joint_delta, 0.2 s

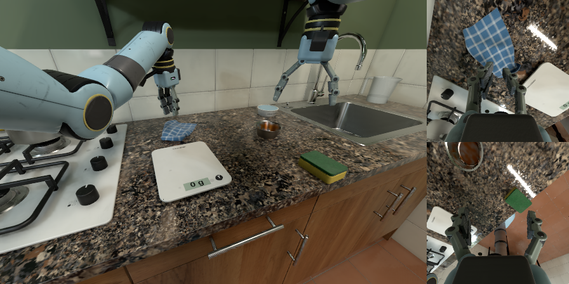R joints 87 -22 10 -1 -96 22, 642 6 170, 0 0 -100, 0 -100 0, 104. L joints 53 18 63 12 -108 -25, 626 409 94, 13 3 -99, -26 -96 -6, 20. Torso joints 494. Head 24 29. Camera 155 38 289, 80 36 -48, 41 -91 0

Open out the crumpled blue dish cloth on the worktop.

R502500497501501500500 L504499497497501546500
